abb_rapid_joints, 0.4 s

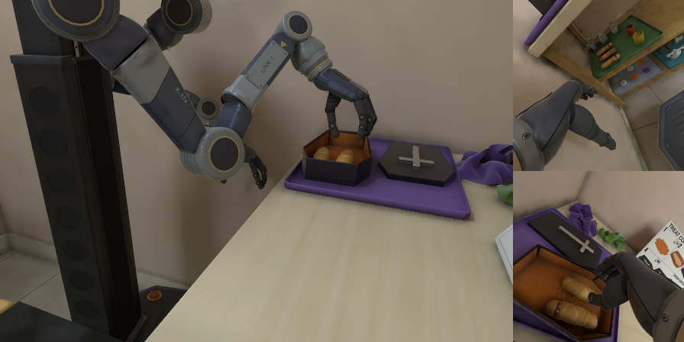R joints -32 40 -21 90 -24 -105 50, 485 66 891, 10 -2 -99, 98 -18 10, 36, tips 15 21 124, 21 72 125, 4 72 125, -12 73 122, -27 75 109. L joints 0 -54 19 119 40 -35 -39, 209 261 663, 0 0 -100, -100 9 0, 96, tips 15 12 123, 21 -106 124, 4 -106 125, -13 -107 122, -28 -104 102. Torso joints 509. Base. Camera 423 -705 1102, -16 91 -38, 98 18 2
T_ROB_R: MoveAbsJ [-31.9,40.3,-20.7,90.3,-24.2,-104.6,49.9], vmax, fine, tool0;
T_ROB_R: g_MoveTo 36.3;
T_ROB_R: Set_thumb [14.7,20.8,124.3];
T_ROB_R: Set_index [21.2,72.3,125.5];
T_ROB_R: Set_middle [4.1,71.9,125.5];
T_ROB_R: Set_ring [-12.3,72.7,121.6];
T_ROB_R: Set_little [-27.1,74.7,109.1];
T_ROB_L: MoveAbsJ [0.1,-54.5,18.7,119.1,40.4,-34.7,-38.6], vmax, fine, tool0;
T_ROB_L: g_MoveTo 96.0;
T_ROB_L: Set_thumb [15.0,12.0,123.1];
T_ROB_L: Set_index [21.1,-105.7,124.2];
T_ROB_L: Set_middle [4.0,-106.2,125.3];
T_ROB_L: Set_ring [-12.6,-106.9,121.5];
T_ROB_L: Set_little [-28.2,-104.4,102.2];
Set_torso [508.8];
Set_base [0.0,0.0,0.0];

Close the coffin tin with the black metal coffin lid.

T_ROB_R: MoveAbsJ [-32.0,44.4,-19.3,83.9,-22.2,-102.4,49.6], vmax, fine, tool0;
T_ROB_R: g_MoveTo 36.4;
T_ROB_R: Set_thumb [14.3,20.7,124.3];
T_ROB_R: Set_index [21.2,72.4,125.4];
T_ROB_R: Set_middle [4.1,71.2,125.5];
T_ROB_R: Set_ring [-12.3,72.0,121.8];
T_ROB_R: Set_little [-27.1,74.9,109.1];
T_ROB_L: MoveAbsJ [0.1,-54.4,18.6,119.0,40.3,-34.7,-38.6], vmax, fine, tool0;
Set_base [0.2,-0.1,0.0];
